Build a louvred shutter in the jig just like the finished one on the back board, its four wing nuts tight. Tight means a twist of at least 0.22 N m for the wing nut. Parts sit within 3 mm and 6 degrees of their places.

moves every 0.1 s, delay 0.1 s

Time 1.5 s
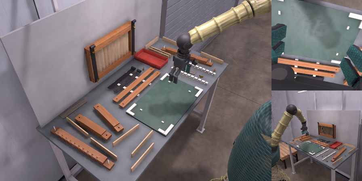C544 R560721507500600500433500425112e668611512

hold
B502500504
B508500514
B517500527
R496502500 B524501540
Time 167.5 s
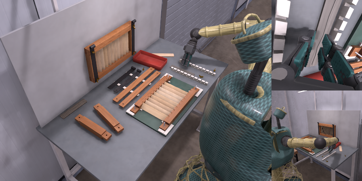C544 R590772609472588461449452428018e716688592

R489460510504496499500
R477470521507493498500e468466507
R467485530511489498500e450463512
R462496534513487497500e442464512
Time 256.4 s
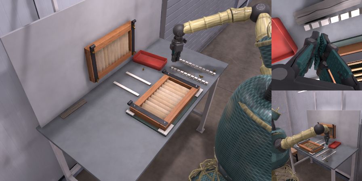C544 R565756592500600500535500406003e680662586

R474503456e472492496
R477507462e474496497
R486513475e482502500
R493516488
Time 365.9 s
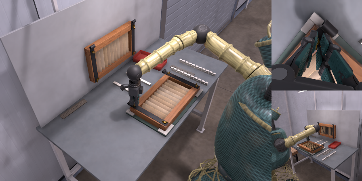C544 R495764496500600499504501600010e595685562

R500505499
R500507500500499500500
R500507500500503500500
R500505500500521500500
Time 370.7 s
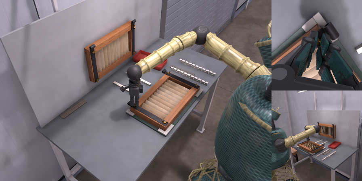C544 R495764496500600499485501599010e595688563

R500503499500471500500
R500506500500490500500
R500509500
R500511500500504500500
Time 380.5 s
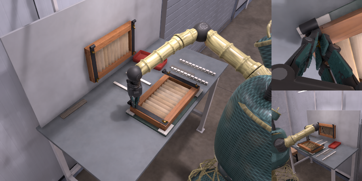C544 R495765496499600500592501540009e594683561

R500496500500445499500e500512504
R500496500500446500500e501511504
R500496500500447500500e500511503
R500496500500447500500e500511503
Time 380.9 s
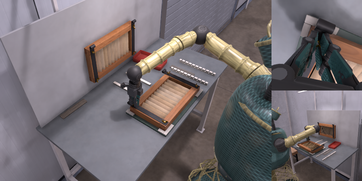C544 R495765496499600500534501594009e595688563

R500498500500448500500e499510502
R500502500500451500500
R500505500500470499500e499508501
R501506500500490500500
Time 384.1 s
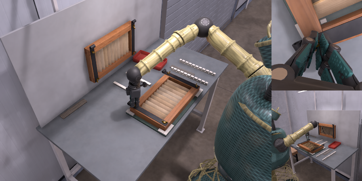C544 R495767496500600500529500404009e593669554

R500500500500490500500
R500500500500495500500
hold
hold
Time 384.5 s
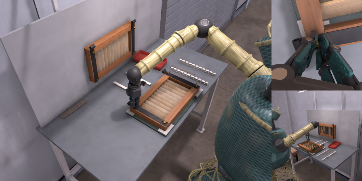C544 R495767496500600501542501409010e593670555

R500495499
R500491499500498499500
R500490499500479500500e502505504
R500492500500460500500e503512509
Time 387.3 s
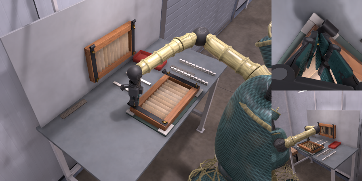C544 R495765496499600500543501590007e594688563

R500510500500550500500e498495497
R500509500500550499500e498493496
R500509500500550499500e498492496
R500508500500551500500e499490496
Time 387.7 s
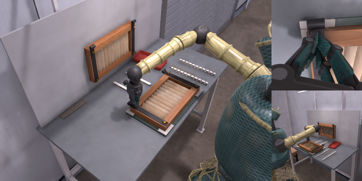C544 R495765496499600500593500538013e594684562

R500507500500551500500e498490495
R500506501500551499500e498490495
R500506501500552499500e498489494
R500505501500552500500e498489494
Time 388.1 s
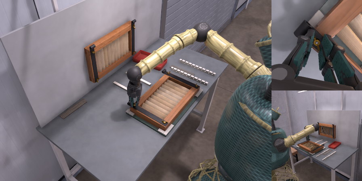C544 R495766496500600501594500465025e594679559

R500505500500552500500e498487493
R500506500500552500500e498485492
R500506500500552500500e498487492
R500506500500548499500e498488492
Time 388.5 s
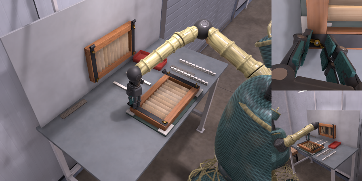C544 R495767496500600501544501410011e593673556

R500500500500530500500
hold
R500501500500502500500
hold
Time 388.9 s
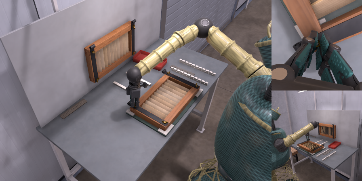C544 R496767496500600501519500402009e593670555

R499501500500500500500
R499500500500494500500
R500500500500488500500
R500500500500486500500e500507504
R499500500500486500500
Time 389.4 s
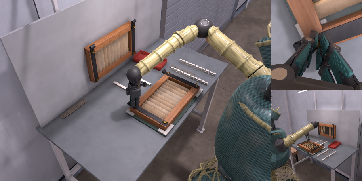C544 R495767496501600501531500405010e593672556

R500500500500492500500
hold
hold
hold
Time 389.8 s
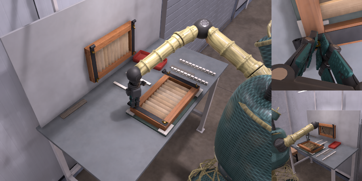C544 R495767496500600501540500408010e593672556

R500496500
R500491500500496500500
R500493500500478500500e502505504
R500498500500459500500e501514507
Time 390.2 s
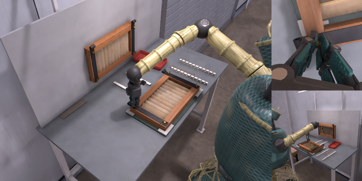C544 R495764496500600501547500412010e594673557

R499500500500451500500
R500500500500449500500e501515507
R500500499500449500500e501518508
R500501501500449500500
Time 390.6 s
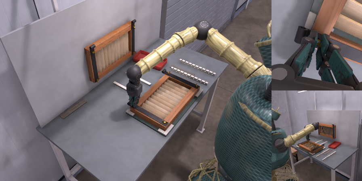C544 R495764496500600500594500467010e594679560

R500501501500449500500e501514506
R500500499500448500500
R500500499500449500500e500513504
R500500500500450500500
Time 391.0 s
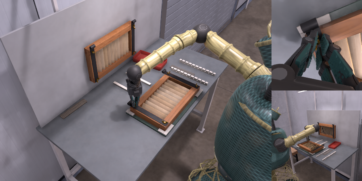C544 R495764496500600500590500544010e594685562

R500500500500450500500e501512504
R500499500500449500500e500514504
R500500500500449500500
R500500500500450500500e501509503
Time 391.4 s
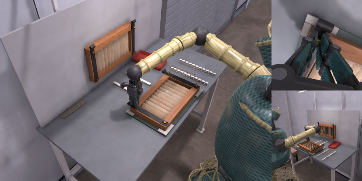C544 R495764496500600500532500595010e594690563

R501500499500450500500e500513503
R500500500500452500500
R500503501500471500500
R500506500500490500500
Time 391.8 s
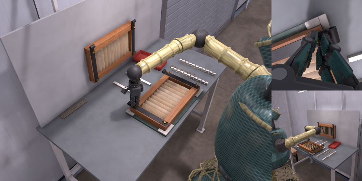C544 R495764496500600499463501593010e594693564

R500507500e498507500
R500507500500504500500e498507500
R500504499500521500500
R500502499500539500500e499494498
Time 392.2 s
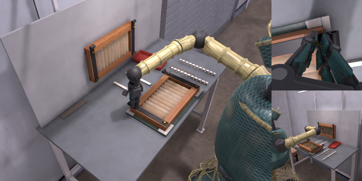C544 R495766496500600499465501594010e594694564

R500502499500548500500e500495499
R500502500500550500500
R499502500500551500500e500492498
R500502500500553500500
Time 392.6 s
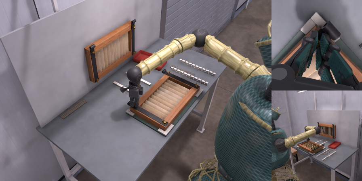C544 R495767496500600500531501595008e594691564

R500501500500554500500e500490497
R501502500500555499500e498491496
R502506497500554499500e497491495
R500509497500552499500e497492495
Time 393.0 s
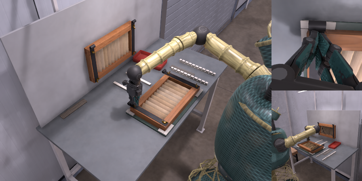C544 R495765497499600500589501546007e595685562

R500509498500551499500e497493495
R499508499500550500500e498491495
R499507499500550500500e498490495
R499506499500550500500e497490494
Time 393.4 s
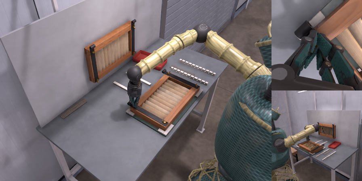C544 R496766496500600500596500473017e594681560

R499505499500551500500e498488494
R499505500500551500500e498488493
R499505501500551500500e498488493
R500505501500547500500e498488493
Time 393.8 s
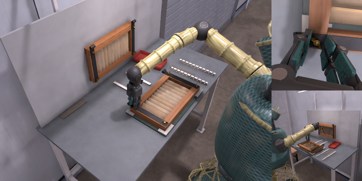C544 R495766496500600500552500415030e593675557

R503505498499530499500e498492495
R503503493499511499500e498498497
Re499500499
hold
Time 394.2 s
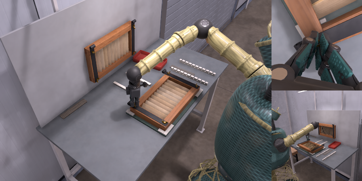C544 R495767496501600500519500402008e593672556

R500502500500499500500
R500501499500494500500
R500501500500488500500
R500501500500485500500e500507503
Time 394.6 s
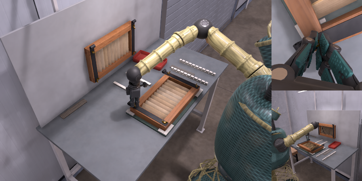C544 R495767496501600500525500403010e593673556

R500501500500486500500
R500501499500491500500
hold
hold
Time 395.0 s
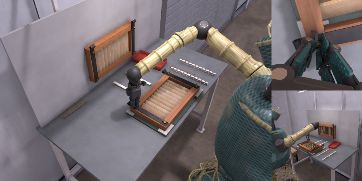C544 R495767496501600500540500408010e593674557

R500496499
R500492499500496500500
R500492500500478500500e502504504
R500493500500459501500e502511507
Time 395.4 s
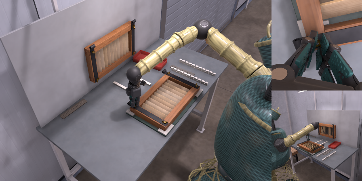C544 R495766496501600500546500411010e594675558

R500494500500449501500e502513507
R500495500500446500500e501513506
R500495500500445500500e501513506
R500495500500445500500e501514506
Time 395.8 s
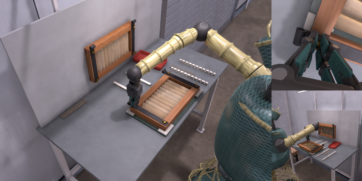C544 R495765496500600501593500464009e594681560

R500496500500445500500e501515506
R500496500500445500500e501513505
R500497500500445500500e501511504
R500496499500445499500e500511503
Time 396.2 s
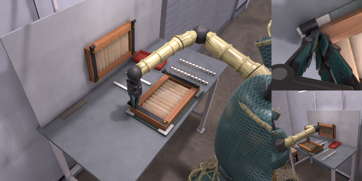C544 R495765496499600500591501541009e594687563

R500496500500446499500e500510503
R500496500500446500500e501508503
R500496500500446500500e501509503
R500497500500447500500e501510503
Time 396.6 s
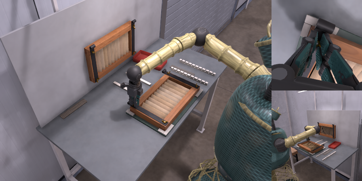C544 R495765496500600500534500594010e594691564

R500499500500448500500e500509502
R501502500500452500500
R501504500500471500500e501507502
R500506499500490500500
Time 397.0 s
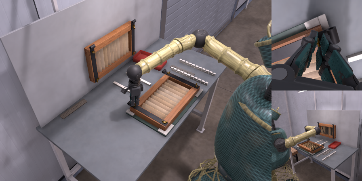C544 R495764496500600499463500593010e595694565

R500508499
R500511499500504499500
R500511499500521499500e498503499
R500511500500540500500e500500500
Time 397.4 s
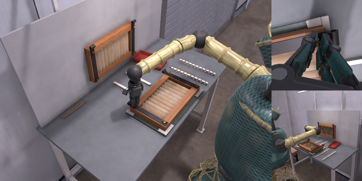C544 R495764496500600500465500594010e594694564

R500512500499548500500e499499499
R500512500499550499500e500497499
R500512500500550499500e499496498
R500511500500550499500e499496498
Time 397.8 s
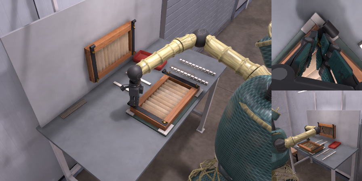C544 R495764496499600500534501594010e594691564

R500511500500550499500e499496498
R500504500500551500500e499491497
R500499499500549501500e500488497
R500499501500549500500e500489497
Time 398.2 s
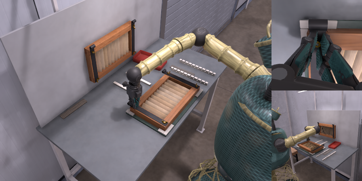C544 R495767496499600500589501545013e594688563

R499501502500550499500e499489496
R500501500500550499500e498488495
R500501500500551499500e498489495
R500501500500551499500
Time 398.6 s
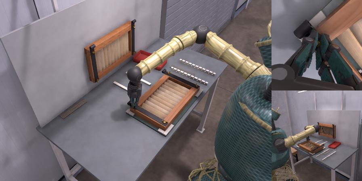C544 R495767496499600500596501473009e594683561

R500501500500551499500e497485492
R500501500501551499500e497488493
R500501500500551499500
R500501500500549499500e498487493
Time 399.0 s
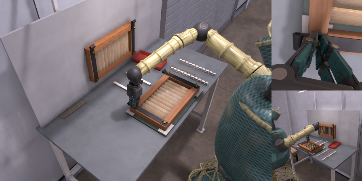C544 R495767496500600500554500416008e594676558

R500501500500532499500
R500500500500514500500
hold
hold
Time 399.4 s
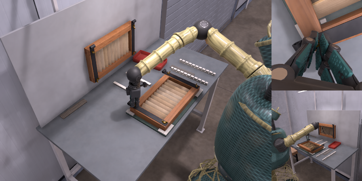C544 R495767496500600500523500403008e593675558

R500500500500499499500
R500500500500492499500
R500500500500489500500e500505502
R500500500500490500500
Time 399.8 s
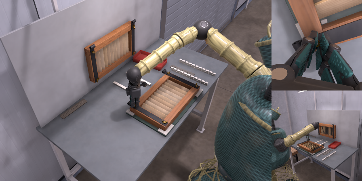C544 R495767496501600501534501406010e593676558

R500500500500495500500
hold
hold
R500495500
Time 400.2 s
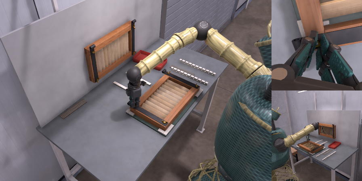C544 R495767496500600501542500409010e593676558

R500491500500498500500
R500490500500479500500e502503503
R500491500500460500500e502511506
R500496500500452500500e501513506
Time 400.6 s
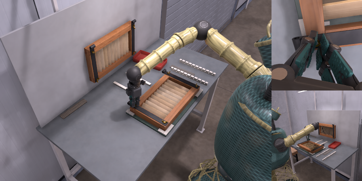C544 R495764496500600501561500421010e594678559

R499501500500450500500e501514506
R500502499500449500500e500514505
R501500499500449500500e501513505
R500500500500449500500e501513505
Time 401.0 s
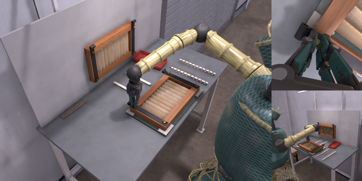C544 R495764496500600500599500486010e594684562

R500500500500449500500
R500500499500450500500e500511503
R500500499500449500500e500515504
R500500500500449500500
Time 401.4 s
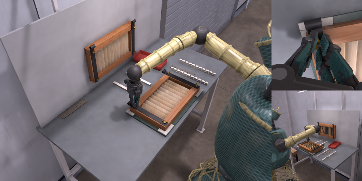C544 R495764496500600500580500561010e594689563

R500500501500450500500e500508502
R500500500500449500500e500513503
R500500500500449500500
R500500500500449500500e499508501
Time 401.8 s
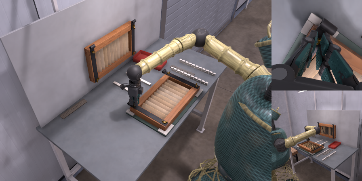C544 R495764496500600499514501599010e595693564

R500500499500453500500
R500503500500471500500e501507502
R500505500500490500500
R501508499
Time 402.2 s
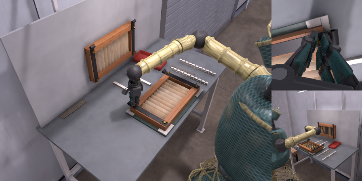C544 R495764496500600499460501591010e594696565

R500511499500504500500
R500511500500521499500e500502500
R500509500500540499500e499500499
R500508500500548500500e499498499
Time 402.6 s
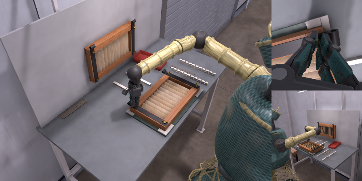C544 R495765496500600499479501598008e594695565

R499509499500551500500e500496499
R500511500500551499500e499496498
R500510501500551499500e499496498
R500510501500550500500e499495498
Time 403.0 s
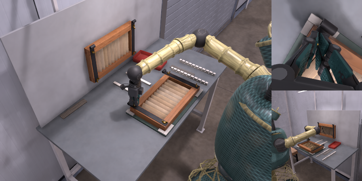C544 R495765496499600500551500586007e594691564

R500509500500550500500e499494498
R500508500499550499500e498494497
R500508500499550500500e499492497
R500507500500551500500e499492497
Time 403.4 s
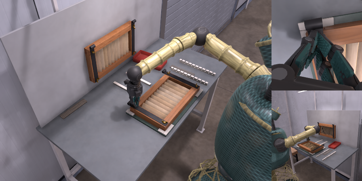C544 R495765496500600500596500529015e594687563

R500506500500551499500e498492496
R500506501500552499500e498490495
R500505501500552500500e498490495
R500505500500552500500e498490495
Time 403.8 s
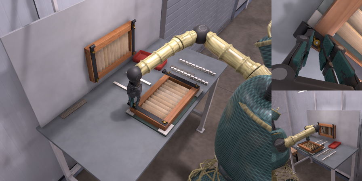C544 R495766496500600500590500456027e594682561

R500505500500552500500e498490495
R500505500500552499500e498489494
R501505499499547499500e498490494
R500502499500529500500e499492496
